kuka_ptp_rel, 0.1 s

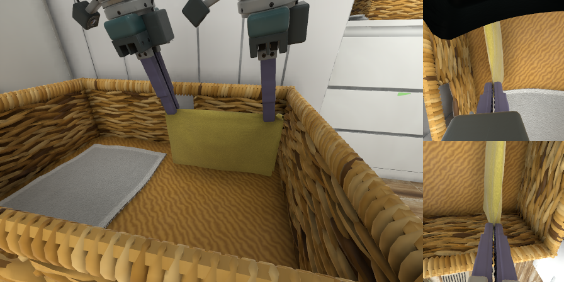R joints 92 -14 -89 31 -107 90 -42, 473 -18 601, 23 -18 -96, 97 -2 24, 2. L joints 81 32 -70 72 78 -85 -55, 476 151 600, 23 -18 -96, -97 3 -24, 2. Torso joints 184. Head 12 29. Camera 189 18 696, 86 18 -48, 20 -98 0

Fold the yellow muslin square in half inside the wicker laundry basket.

R: GRIP(5.1)
L: GRIP(4.6)
